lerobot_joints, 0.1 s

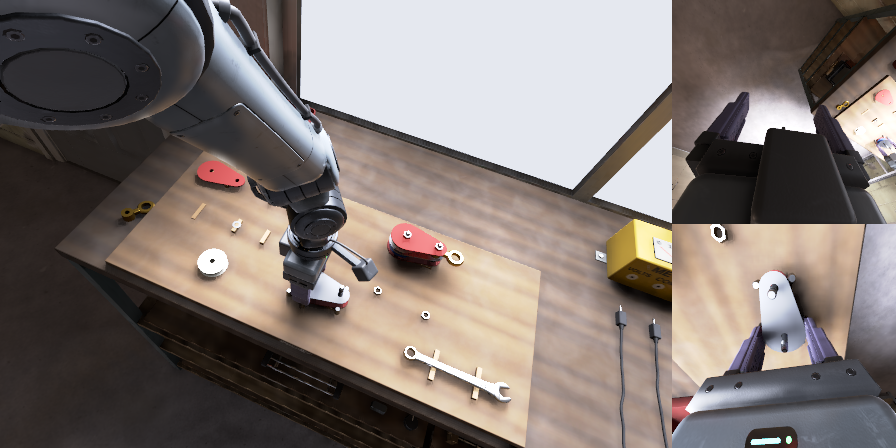R joints -4 123 -58 107 -24 17 35, 203 -653 49, 0 0 -100, -91 42 0, 56. L joints 129 -3 -115 66 -84 46 153, 527 -7 349, 0 0 -100, 0 -100 0, 94. Torso joints 547. Camera -86 -631 632, 57 -10 -82, -5 -99 9
{"right_j1.pos": -3.5, "right_j2.pos": 122.9, "right_j3.pos": -58.3, "right_j4.pos": 107.2, "right_j5.pos": -24.1, "right_j6.pos": 17.0, "right_j7.pos": 35.0, "right_grip.pos": 60, "left_j1.pos": 129.0, "left_j2.pos": -3.3, "left_j3.pos": -115.1, "left_j4.pos": 66.2, "left_j5.pos": -83.6, "left_j6.pos": 46.1, "left_j7.pos": 153.2, "left_grip.pos": 100, "t1.pos": 547.4}

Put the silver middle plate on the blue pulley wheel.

{"right_j1.pos": -3.6, "right_j2.pos": 122.7, "right_j3.pos": -58.2, "right_j4.pos": 106.8, "right_j5.pos": -24.2, "right_j6.pos": 17.8, "right_j7.pos": 34.9, "right_grip.pos": 75, "left_j1.pos": 129.0, "left_j2.pos": -3.3, "left_j3.pos": -115.1, "left_j4.pos": 66.2, "left_j5.pos": -83.6, "left_j6.pos": 46.1, "left_j7.pos": 153.2, "left_grip.pos": 100, "t1.pos": 547.4}
